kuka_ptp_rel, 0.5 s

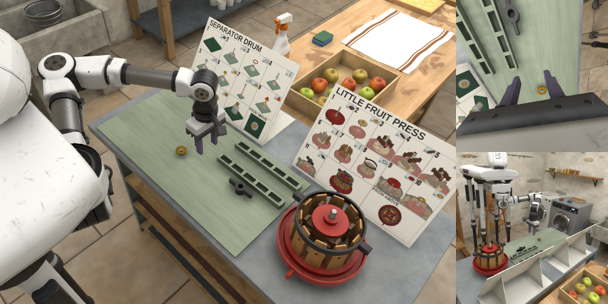R joints -70 100 87 124 80 87 37, 633 49 136, 0 -1 -100, -100 2 0, 48. Torso joints 686. Base. Camera 157 -489 931, 48 45 -75, 70 -71 2

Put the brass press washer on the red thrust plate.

PTP_REL {A1 -12.29, A2 -4.74, A3 7.69, A4 -3.42, A5 8.06, A6 -3.53, A7 15.57}
